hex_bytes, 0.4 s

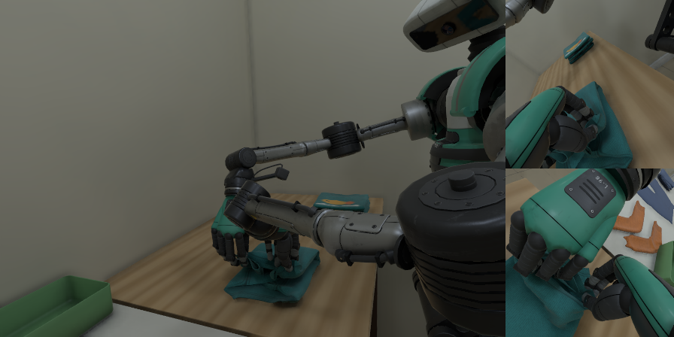R -38 300 660, 7 98 19, -31 20 -93, 0, tips 15 44 122, 22 56 125, 4 54 125, -13 50 122, -28 52 109. L 59 302 614, 9 98 19, -42 21 -88, 0, tips 16 -45 122, 21 -59 126, 4 -55 125, -13 -51 122, -28 -53 109. Base. Camera 1160, -1 15 99, 100 6 0

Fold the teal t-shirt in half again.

7F18A488F80E7F2806FFF8008008008008008008008008008008008008008008008048A989B821805802FFF800800800800800800800800800800800800800800800800800800
